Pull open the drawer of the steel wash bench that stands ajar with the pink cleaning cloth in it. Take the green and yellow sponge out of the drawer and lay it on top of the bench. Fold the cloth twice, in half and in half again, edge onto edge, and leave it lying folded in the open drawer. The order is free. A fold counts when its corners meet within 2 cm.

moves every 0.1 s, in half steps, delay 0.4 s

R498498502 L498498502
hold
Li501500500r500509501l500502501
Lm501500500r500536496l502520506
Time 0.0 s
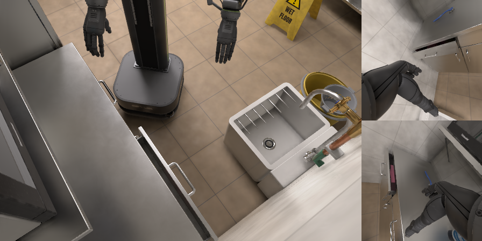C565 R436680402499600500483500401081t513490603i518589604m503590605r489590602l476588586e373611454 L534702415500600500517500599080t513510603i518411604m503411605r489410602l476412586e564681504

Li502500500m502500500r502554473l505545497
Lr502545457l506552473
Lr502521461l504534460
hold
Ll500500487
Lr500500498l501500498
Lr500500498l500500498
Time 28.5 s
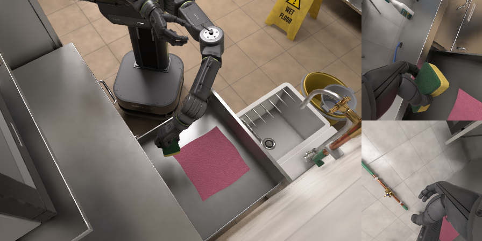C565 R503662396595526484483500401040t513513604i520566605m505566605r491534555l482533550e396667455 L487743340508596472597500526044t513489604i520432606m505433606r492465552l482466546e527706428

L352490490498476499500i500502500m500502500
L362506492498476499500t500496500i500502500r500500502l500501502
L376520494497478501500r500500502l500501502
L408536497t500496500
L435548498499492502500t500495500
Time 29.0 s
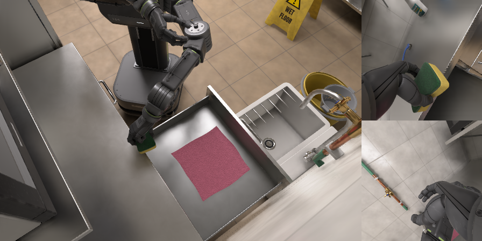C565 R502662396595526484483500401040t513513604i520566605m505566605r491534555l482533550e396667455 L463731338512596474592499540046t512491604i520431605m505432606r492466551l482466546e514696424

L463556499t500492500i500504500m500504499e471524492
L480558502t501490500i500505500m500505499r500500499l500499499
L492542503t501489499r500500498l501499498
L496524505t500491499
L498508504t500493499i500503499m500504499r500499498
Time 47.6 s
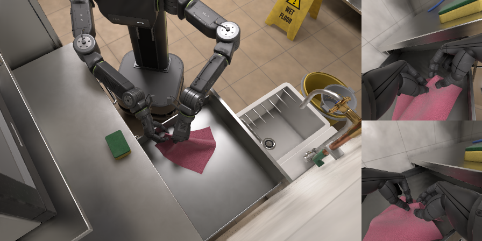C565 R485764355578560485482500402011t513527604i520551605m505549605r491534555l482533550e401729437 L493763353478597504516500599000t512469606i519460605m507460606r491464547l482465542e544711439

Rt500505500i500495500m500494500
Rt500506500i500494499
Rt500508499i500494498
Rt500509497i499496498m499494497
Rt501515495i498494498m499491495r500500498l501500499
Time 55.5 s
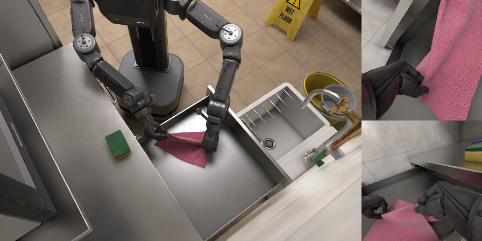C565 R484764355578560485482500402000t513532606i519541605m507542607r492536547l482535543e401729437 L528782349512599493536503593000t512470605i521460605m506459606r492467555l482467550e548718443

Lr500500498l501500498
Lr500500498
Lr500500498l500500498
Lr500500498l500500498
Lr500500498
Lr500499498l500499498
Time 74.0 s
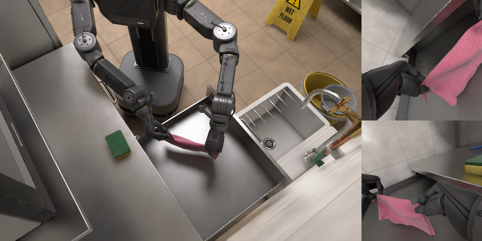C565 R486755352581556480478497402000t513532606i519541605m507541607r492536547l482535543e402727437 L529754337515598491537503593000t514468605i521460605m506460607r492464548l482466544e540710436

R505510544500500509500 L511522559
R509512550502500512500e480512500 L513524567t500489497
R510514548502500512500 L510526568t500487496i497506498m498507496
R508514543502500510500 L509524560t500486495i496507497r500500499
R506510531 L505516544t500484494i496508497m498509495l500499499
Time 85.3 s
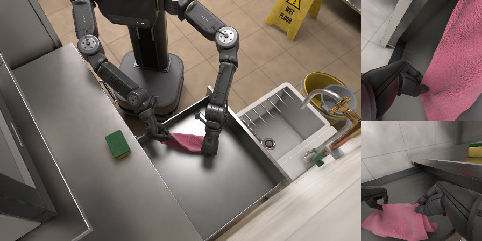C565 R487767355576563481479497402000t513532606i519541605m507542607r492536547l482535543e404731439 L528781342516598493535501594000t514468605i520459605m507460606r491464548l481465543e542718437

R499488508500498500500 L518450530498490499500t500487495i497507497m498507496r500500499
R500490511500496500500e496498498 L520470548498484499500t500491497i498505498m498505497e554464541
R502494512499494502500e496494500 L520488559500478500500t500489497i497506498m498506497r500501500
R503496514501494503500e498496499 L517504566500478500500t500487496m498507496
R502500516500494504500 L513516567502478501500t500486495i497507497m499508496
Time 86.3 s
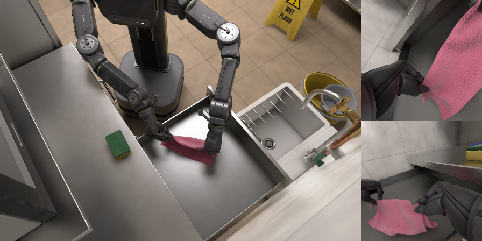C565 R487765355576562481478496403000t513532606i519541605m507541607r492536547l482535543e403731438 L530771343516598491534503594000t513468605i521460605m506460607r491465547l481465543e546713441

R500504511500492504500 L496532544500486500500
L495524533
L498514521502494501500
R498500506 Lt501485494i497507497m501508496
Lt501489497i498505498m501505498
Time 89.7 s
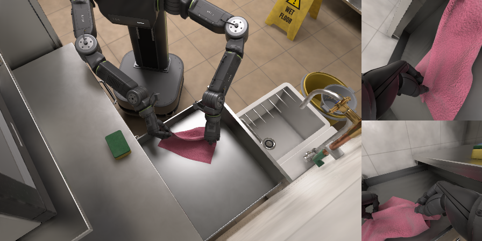C565 R487767358574566487486497401000t513532606i519541605m507541607r492536547l482535543e402730438 L531781358516599495517502599000t513468605i521461605m505461606r492465548l482466544e553715450

Lt500528499i501466500m500466499r500500504l500501503
L498494504t500524499i498474498m500475498r500500503
Li498489497m500487497r500500502l500500501
Li498494498m500495499l500500501
hold
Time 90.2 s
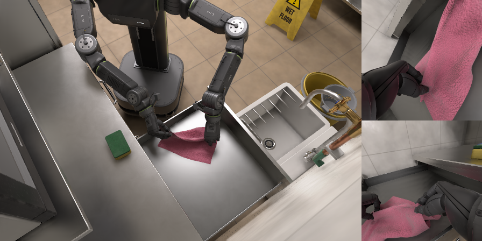C565 R487767358574566487486497401000t513532606i519541605m507541607r492536547l482535543e402730438 L531782358516599495517502599009t513473605i522451607m506451607r492466551l482466545e553715450

Lt500501500l500500501
Lr500501501l500500501
hold
L499500502l501500501
hold
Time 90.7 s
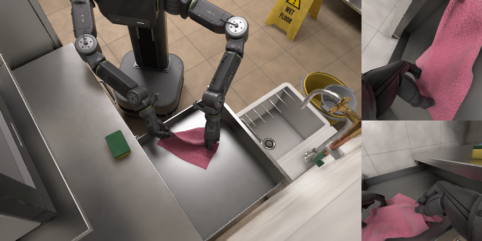C565 R487767358574566487486497401000t513532606i519541605m507541607r492536547l482535543e402730438 L531781358516599495517502599058t513496605i520426605m506425605r492466555l482467548e554715450

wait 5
L497500501
L499504502
L499508502
L499508502
L499506502
L499504502
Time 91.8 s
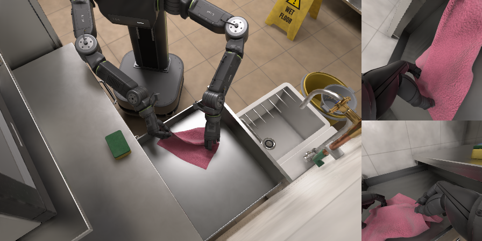C565 R487767358574566487486497401000t513532606i519541605m507541607r492536547l482535543e402730438 L531782358516599495517502599059t513497605i520425605m505425605r492467556l482467550e553715450

Lt500505500i500495500m500495500
Lt500511499i500490500m500490500
Lt501516497i500486498m500487500
Lt501515496i501488498
Lt502511496i501492498
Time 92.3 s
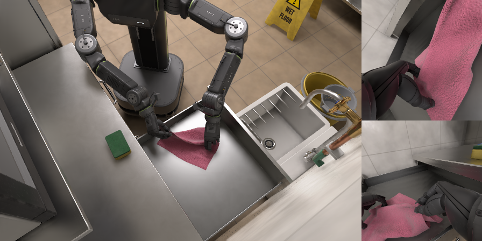C565 R487767358574566487486496401000t513532606i519541605m507541607r492536547l482535543e402730438 L531783358516599495517502599060t512497605i519425605m505425605r492467556l482467550e553715449

Li501496498m500498500
Lt500498501i500501500
Lt499494503i500503501m500499500
L499500502
hold
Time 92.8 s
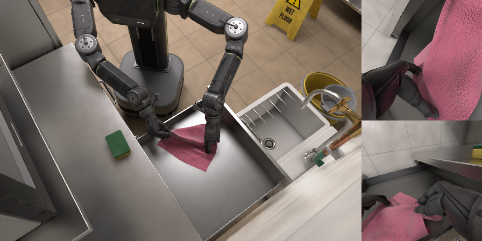C565 R487767358574566487486497401000t513532606i519541605m507541607r492536547l482535543e402730438 L531783358516599495517502599080t513515601i520408603m505411605r492467556l482467550e553716449

L499502502t500497501
Li500499500
Lt501497501
hold
Lt501497501
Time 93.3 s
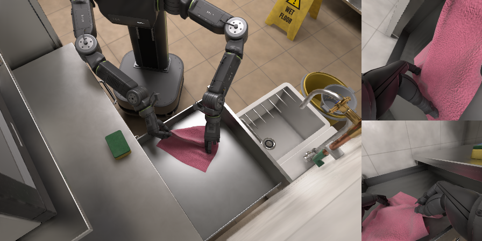C565 R487767358574566487486496401000t513532606i519541605m507541607r492536547l482535543e402730438 L531783358516599495517503599080t512512603i520412604m505410605r492467556l482467550e553716449

Lt501497501
Lt501496501
hold
Lt502496501
hold
Li500501500
hold
hold
Lt502497501i500501501
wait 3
Lt502496500
Li501502500
hold
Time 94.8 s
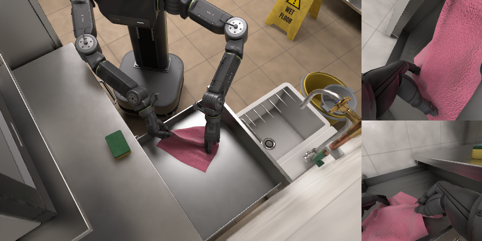C565 R487767359574566487486496401000t513532606i519541605m507541607r492536547l482535543e402730438 L531783358516599495517502599080t512510603i520411604m505410605r492467556l482467550e553716449

hold
Lt502498501
hold
Li500502501
Li499503501
Li499504501
Lt502499500i499505501
Li500505501
Li500505502
Lt501499500i500506502
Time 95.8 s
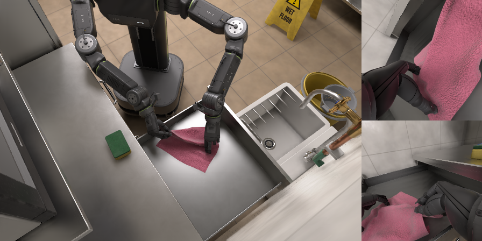C565 R487767359574566487486496401000t513532606i519541605m507541607r492536547l482535543e402730438 L531783358516599495517502599080t513507603i520413604m505410605r492467556l482467550e553716449

Li500507502
hold
Li500506501
hold
hold
hold
Lt499500500
Li501504501
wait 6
L499490502
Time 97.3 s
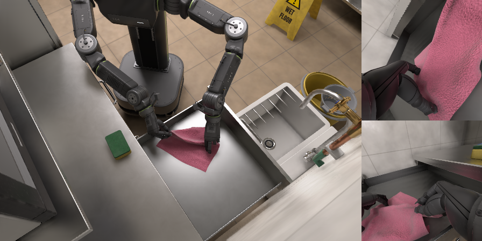C565 R487767359574566487486496401000t513532606i519541605m507541607r492536547l482535543e402730438 L531783357516598494517503598080t513507603i519419606m505410605r492467556l482467550e553716450

L499474497t499492503m500503500
L499464487t499490502i501503500m500509500
L499458473t500490501i500502499m500512500
L497466466t500490500i500505499m500512500
L498478464t500499499i500507499m500511500
L498490475t500497499i500501499m500505500
Lt500498500i500503500m500505500
L497496497498500499500t500495500i500501500m500502500
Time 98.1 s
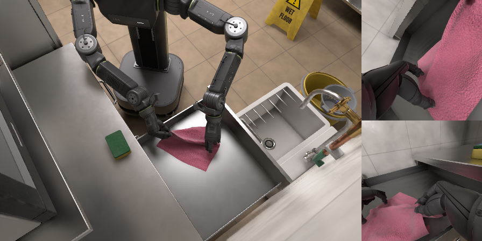C565 R487767358574566487486497401000t513532606i519541605m507541607r492536547l482535543e402730438 L531778355516599495517502599062t513497605i520423606m505420605r492467556l482467550e553715449

Lt500498500m500502500
Lt500496500i500504500m500505500
Lt500496500i500504500m500505500
Lt500495500i500504500m500505500
Lt500496500i500505500m500504500
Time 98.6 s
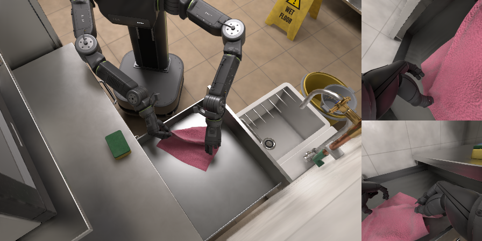C565 R487767358574566487486497401000t513532606i519541605m507541607r492536547l482535543e402730438 L531777351516599495517502599050t513492605i520429606m505429605r492467556l482467550e550714445

Lt500496500i500502500
Lt500499500i500502500
Lt500497500i500503500m500502500
Lt499500500i500501500m500501500
Lt499500500
Lt500501500m500499500
hold
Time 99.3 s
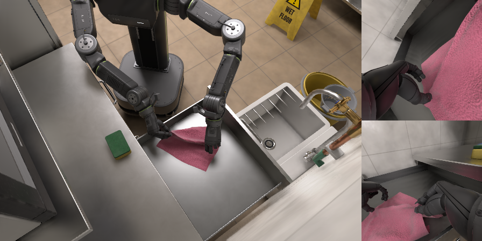C565 R487767358574566487486497401000t513532606i519541605m507541607r492536547l482535543e402730438 L531777351517598495517503599035t513484604i520437606m505437605r492467556l482467550e550714445

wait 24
L498502504t500503500i500498500m500498500
L500508504
L501516507t500505500i500496500m500496500
L500522509
L500526511i500497500
L500524511t500501500m500499500
L499516508
hold
L498502504
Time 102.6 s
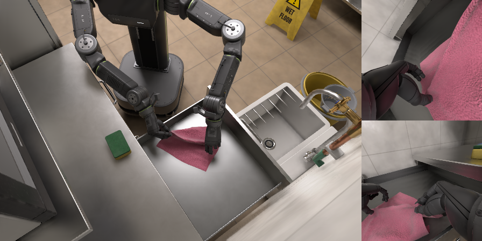C565 R487767358574566487486497401000t513532606i519541605m507541607r492536547l482535543e402730438 L531779351516598494517503599044t512489604i520433606m505433605r492467556l482467550e550715445

hold
hold
hold
hold
hold
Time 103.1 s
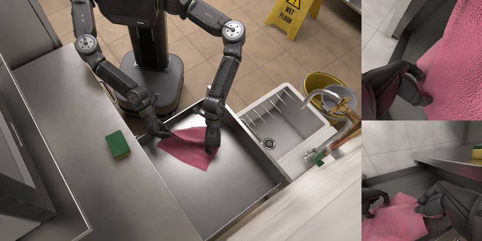C565 R487767358574566487486497401000t513532606i519541605m507541607r492536547l482535543e402730438 L531782352517598495517503599046t512490604i520431606m505432605r492467556l482467550e550716446

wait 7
L497484501t500497500i500503500m500503500
L497472501i500501500m500502500
L497468497t501491499i500504499m500504499r500499498l500500499
L497476492t501485498i499507499m500507498r500500497l500500498
L497494492t500499500i500502500m500502500r500500501l500500501
L498510495t500499500i500501500m500501500r500500501
L498520499t499506501m500498501
L499522502
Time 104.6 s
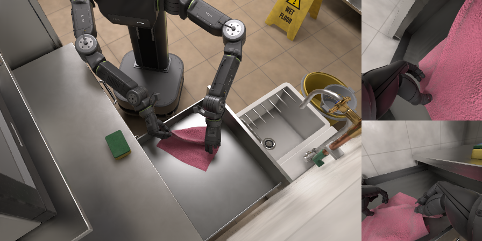C565 R487767358574566487486497401000t513532606i519541605m507541607r492536547l482535543e402730438 L531779352517598495517503599037t513485604i520434605m505435605r492466555l482467549e551715446

L498516504
hold
Lt500501500
hold
hold
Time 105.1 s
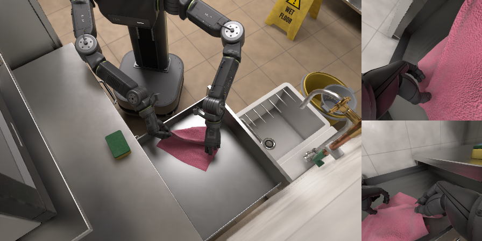C565 R487767358574566487486497401000t513532606i519541605m507541607r492536547l482535543e402730438 L531781351517598495517502599034t512484604i520437605m505436605r492466555l482467550e549716445

hold
L499498502
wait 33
L499500502
L499502502
L499504502
L499506502t500498500i500501500m500502500
Lt500495500i500504500m500505500
L499504502
Li500504500m500505500
Lt501495500i500504500m500505500
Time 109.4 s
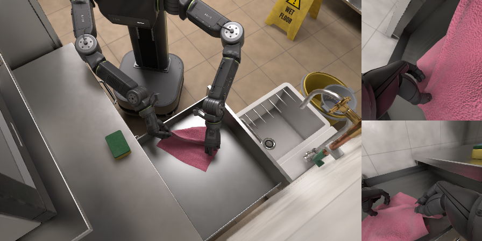C565 R487767358574566487486497401000t513532606i519541605m507541607r492536547l482535543e402730438 L531783351517598495517503599035t512485604i520437605m505436605r492466555l482467550e549716444

Lm500505500
Lt501495500i500503500m500505500
Lt501495500i500503500m500505500
Lt501495500i500503500m500505500
Lt501495500i500503500m500505500
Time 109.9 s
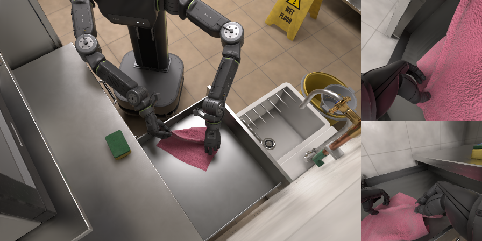C565 R487767359574566487486496401000t513532606i519541605m507541607r492536547l482535543e402730438 L531783351516598494517503599026t511481604i520441605m505443605r492466555l482467550e549717444

Lt501495500i500503501m500505500
Lt501495500i500503501m500505500
Lt501495500i501504500m500505500
L500506504t501495500i501505500m500505500
Lt500495500i500506500m500505500
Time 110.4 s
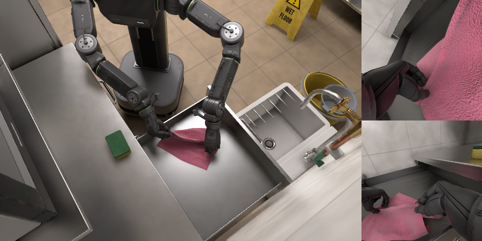C565 R487767359574566487486496401000t513532606i519541605m507541607r492536547l482535543e402730438 L531783351516598494517503599015t511476605i519446605m505451605r492466555l482467550e549717444

L500504504t500495500m500505500
Lt500494500i500505500m500505500
Lt500493500i500506500
Lt500495499i500506499m499504498
L500504504t500497498i500506498
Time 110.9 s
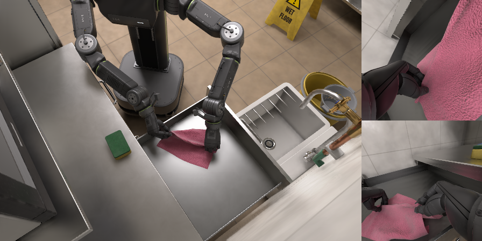C565 R487767359574566487486496401000t513532606i519541605m507541607r492536547l482535543e402730438 L531782351516598494517503598002t512469605i520452605m505457606r492466555l482467550e549717444

Lt500489497i499504499m499507497
Lt501482495i498506498m499509495r500500499l500500498
Lt502477493i497508497m499511494r500500497
Lt502476492m498512493l501500498
Ll501500498
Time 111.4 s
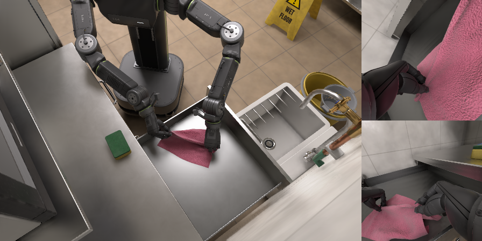C565 R487767359574566487486496401000t513532606i519541605m507541607r492536547l482535543e402730438 L531782351516598494517503599000t512469606i521458606m506458607r492466555l482467550e549717444

Lr500500498
Lr500500498l500500498
Lr500500498l500500498
Lr500500498
Lr500500498l500500498
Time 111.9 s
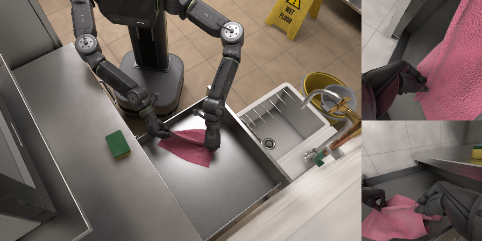C565 R487767359574566487486496401000t513532606i519541605m507541607r492536547l482535543e402730438 L531782351516598494517503599000t512467606i521458606m505457608r492466553l483467548e549717444

Lr500500498
Lr500499498l500499498
hold
hold
Lr499499499l500499499
hold
hold
Lr500499500
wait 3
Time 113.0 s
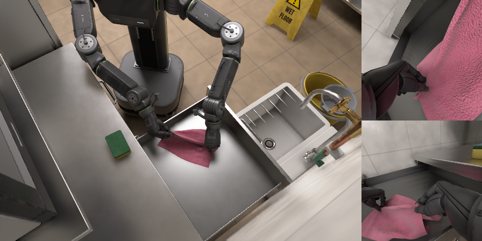C565 R487767359574566487486496401000t513532606i519541605m507541607r492536547l482535543e402730438 L531782351517598494517503599000t513467606i521458606m506457608r491464547l482465543e549717444

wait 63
L499506502t501482494i497507497m498510494r500500501l500500501
Lt500494497i498500499m499502496r500501505l501502504
Lt500507499i499492500m500491498l500501505
Lt501508498i500489500m501490497r500502506l501502506
Lt501509498i500488499m500491498r500501504
Lt501508499i500489500m500496500
Lt501506499i500491500l500500501
Lt500503500i500494501m500499501r500500501
Lt501493499i500501500m500502499r500500499l500500499
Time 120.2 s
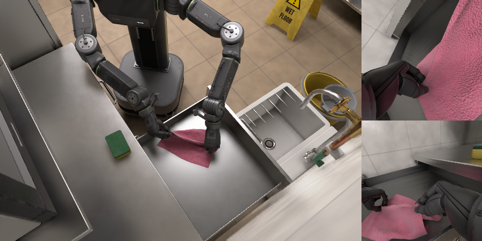C565 R487767358574566487486497401000t513532606i519541605m507541607r492536547l482535543e402730438 L531783351516598494517503599007t512470604i520453604m505449605r492466553l482467549e549717444

Lt501487498i500505500m500504498r500500497l500500498
Lt501485497i500507500m500505498l501500498
Lt500493499i500504500m500503499l501500498
L498504504t500499500i500500501m499500500r500500498
Lt500505502i500497501m500497501r500500499
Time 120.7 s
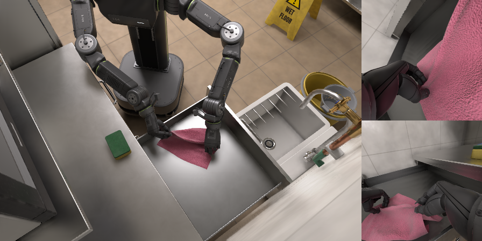C565 R487767358574566487486497401000t513532606i519541605m507541607r492536547l482535543e402730438 L531783351516598494517503598014t513473603i519445604m505447605r492466555l482467550e549717444

Lt499511502i501494501m500494501r500500502l500500501
Lt499515503i501491502m500492502r500501502
Lt499514502m500494501r500500502
Lt500512502i501491502r500500502l500500501
Lt500509501i501491501l500500501
Lt501507500i501492501l500500501
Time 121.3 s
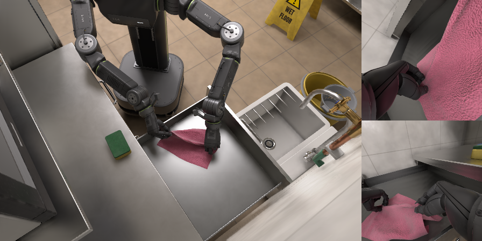C565 R487767359574566487486496401000t513532606i519541605m507541607r492536547l482535543e402730438 L531783351516598494517503598009t513469603i519449604m505446604r492467553l483467548e549717444

Lt501506500i501492500m500499500l500500501
Lt501511500i500488500m500493500
Lt501516499i500481499m500488500
Lt502523498i500476498m500484500
Lt502521498i500480497m500488500
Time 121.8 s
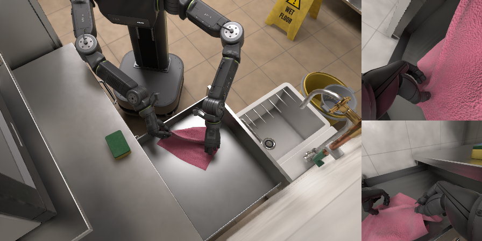C565 R487767359574566487486496401000t513532606i519541605m507541607r492536547l482535543e402730438 L531783351516598494517503598028t512483604i520441605m505442605r492467555l482467549e549717444

Lt503516498i500496500
Lt502507499i500506502
Lt501499501m500501500
Lt500488503i500508502m500503500
Lt499480503i500509501m500506500r500500498l500500498
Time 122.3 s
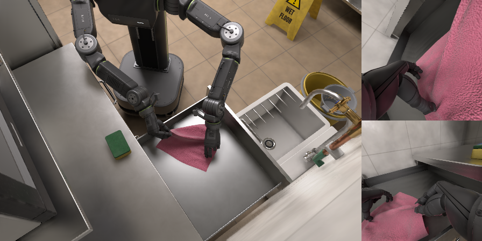C565 R487767358574566487486497401000t513532606i519541605m507541607r492536547l482535543e402730438 L531783351516598495517502599073t512506603i520414603m505425605r492467555l482467550e549717444

Lt500477502i500510501m500507499l501500498
Lr500500497
Lt502489500i500505500m500503500l501499498
Lt502495499r500500498
Lt502498499r500500498l500500498
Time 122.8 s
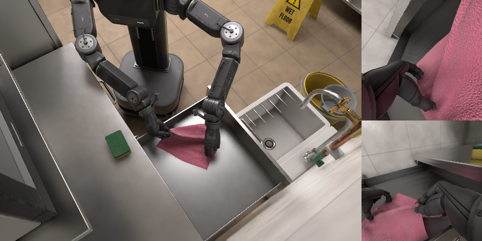C565 R487767359574566487486496401000t513532606i519541605m507541607r492536547l482535543e402730438 L531783351516598494517503599059t512499605i520424606m505429605r492467554l482467549e549717444

Li500503499m500502500r500500498l500500498
Lm500503500r500499499
Li500503500m500503500l500499500
Li500502500r500499501l500500501
Lr500500502l500500502
Lm500501500
Lr500500502l500500502
hold
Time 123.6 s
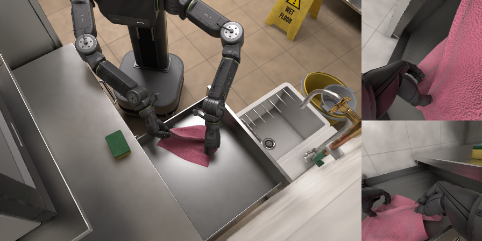C565 R487767359574566487486496401000t513532606i519541605m507541607r492536547l482535543e402730438 L531783351516598494517503599042t511489604i520432605m505436605r492466551l482466546e549717444

hold
Lr500500501l500500501
hold
Lt501500500
Lr500500501
hold
hold
hold
hold
Ll500500501
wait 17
L501490503
L499476502503500499500t501497500i500503500r500500501
L499468493508502497500t501496500i500502500m500501500
L492464483512504497500t501491499i500504500m500504499r500500499l501500499
L487472470522508494500t501486498i500506499m500507498r500500497l501500498
L480482461527510494500t501486498i500507499m500507498
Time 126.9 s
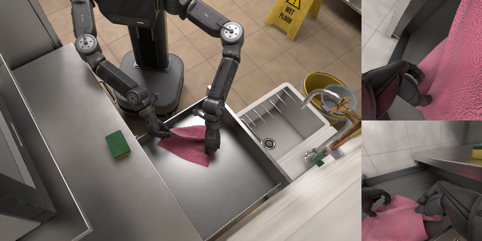C565 R487767359574566487486497401000t513532606i519541605m507541607r492536547l482535543e402730438 L531783351516598494517503599042t512489604i519432605m505437605r492466555l482467550e549717444

L481490459527510494500t500504501i500499500m500496501r500500502l500500501
L480496465521508496500r500500502
L485496478
hold
hold
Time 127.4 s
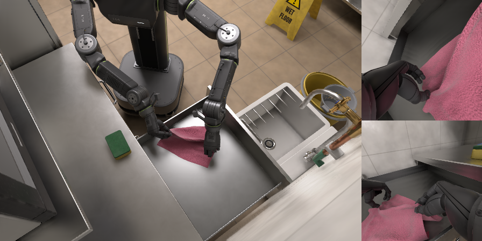C565 R487767358574566487486497401000t513532606i519541605m507541607r492536547l482535543e402730438 L530778347519598504520492598022t513476603i519439604m505443603r492466553l483467548e544715439

hold
hold
hold
hold
L497506503
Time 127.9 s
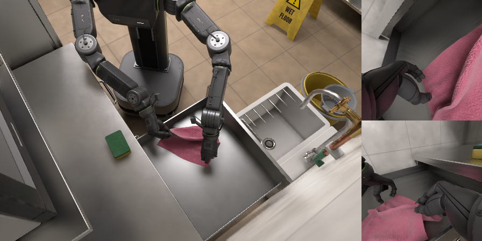C565 R487767358574566487486497401000t513532606i519541605m507541607r492536547l482535543e402730438 L528777342521597513523483596035t513484604i520436605m505437605r492466555l482467550e535716432

L497512503
L495520502
L497520503
hold
L498508504
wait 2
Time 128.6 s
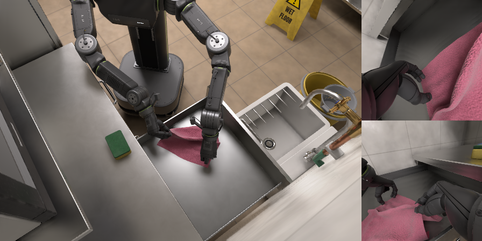C565 R487767358574566487486497401000t513532606i519541605m507541607r492536547l482535543e402730438 L527780342521597512523483596035t513485604i520436605m505437605r492466555l482467550e535717431

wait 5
L498498504
L498500504
hold
L498502499
L497502488501500498500i501500501
L496502474
L494504465
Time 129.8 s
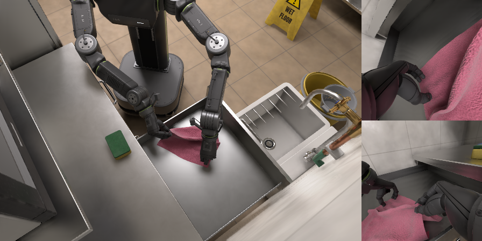C565 R487767358574566487486497401000t513532606i519541605m507541607r492536547l482535543e402730438 L527781342521597512523483596035t513485604i519436605m505437605r492466555l482467550e535718431

L493506460
L494506458
L494506465i501495501
Li501493501
hold
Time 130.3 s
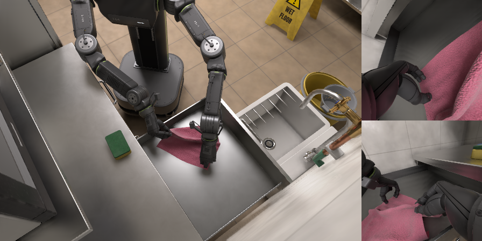C565 R487767359574566487486496401000t513532606i519541605m507541607r492536547l482535543e402730438 L527782338521597513523483596034t513485604i520440605m505437605r492466555l482467550e530720428

Li501491501
Li501490501
L498506506i501490501
Li501489501
hold
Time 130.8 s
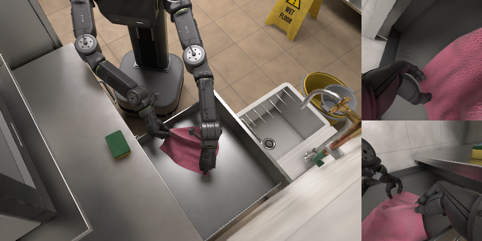C565 R487767359574566487486496401000t513532606i519541605m507541607r492536547l482535543e402730438 L526782332521597512523483596033t513485604i520441605m505437605r492466555l482467550e513725421

Li501488500
hold
Li501488501
hold
Li501489501
hold
Li502490501
Li502490501
hold
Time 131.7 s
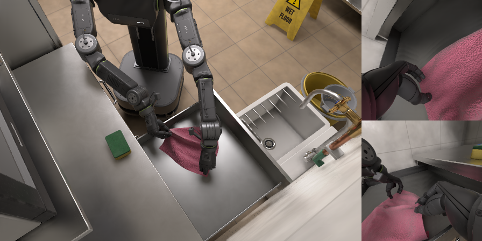C565 R487767359574566487486496401000t513532606i519541605m507541607r492536547l482535543e402730438 L526782332521597512523483596035t513485604i519437605m505437605r492466555l482467550e512725421

hold
Li502490501
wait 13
Li502491501
hold
hold
hold
hold
hold
hold
hold
hold
hold
hold
L499492513t500503500i502487500m500497500
L502480520500500500500
L510476537491500500500i501487499
L515478555481498505500i500497499
L517484571473498508500i499507500
L515494576472498510500i499509500
Re504504502 L512502573476500509500i499508500e595484578
